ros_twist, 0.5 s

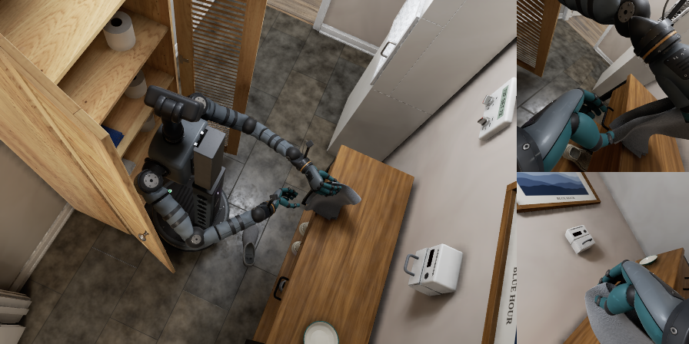R -604 -137 1009, -97 -17 -17, -22 91 34, 8, tips 14 35 124, 22 58 125, 4 58 126, -12 56 122, -28 53 109. L -483 -69 859, -88 -35 -33, -46 82 34, 41, tips 15 -19 124, 21 -75 125, 4 -75 125, -13 -75 122, -28 -77 109. Camera -346 549 2402, 4 -39 -92, -91 -39 13

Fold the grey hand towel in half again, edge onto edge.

right_twist: {linear: {x: 0.000, y: 0.000, z: 0.000}, angular: {x: 0.00, y: 0.00, z: 0.00}}
right_gripper: {position: 0.000}
right_thumb: {thumb_x: 0.000, thumb_y: 0.000, thumb_z: 0.000}
right_index: {index_x: 0.000, index_y: 0.000, index_z: 0.000}
right_middle: {middle_x: 0.000, middle_y: 0.000, middle_z: 0.000}
right_ring: {ring_x: 0.000, ring_y: 0.000, ring_z: 0.000}
right_little: {little_x: 0.000, little_y: 0.000, little_z: 0.000}
left_twist: {linear: {x: -0.064, y: 0.005, z: -0.031}, angular: {x: 0.01, y: 0.01, z: 0.07}}
left_gripper: {position: 0.041}
left_thumb: {thumb_x: 0.000, thumb_y: 0.000, thumb_z: 0.000}
left_index: {index_x: 0.000, index_y: 0.000, index_z: 0.000}
left_middle: {middle_x: 0.000, middle_y: 0.000, middle_z: 0.000}
left_ring: {ring_x: 0.000, ring_y: 0.000, ring_z: 0.000}
left_little: {little_x: 0.000, little_y: 0.000, little_z: 0.000}
